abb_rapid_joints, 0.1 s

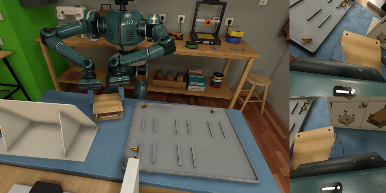R joints 89 32 -111 102 -149 50 80, 579 -70 71, 72 23 -65, 34 -94 5, 0. L joints 89 18 -112 104 -141 91 119, 525 87 71, 70 29 -65, 38 -92 0, 0. Torso joints 374. Base. Camera 1239 272 620, -80 -7 -59, -11 99 3
T_ROB_R: MoveAbsJ [89.0,31.9,-111.1,102.5,-149.4,49.7,79.7], vmax, fine, tool0;
T_ROB_R: g_MoveTo 0.0;
T_ROB_L: MoveAbsJ [89.3,17.5,-111.8,104.5,-141.4,91.0,119.3], vmax, fine, tool0;
T_ROB_L: g_MoveTo 0.0;
Set_torso [373.5];
Set_base [0.0,0.0,0.0];

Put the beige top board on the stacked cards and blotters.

T_ROB_R: MoveAbsJ [88.2,31.6,-110.8,102.6,-149.9,48.7,80.0], vmax, fine, tool0;
T_ROB_L: MoveAbsJ [88.8,17.1,-111.8,104.2,-142.4,90.0,119.7], vmax, fine, tool0;
T_ROB_L: g_MoveTo 0.4;
Set_base [0.0,0.1,0.0];
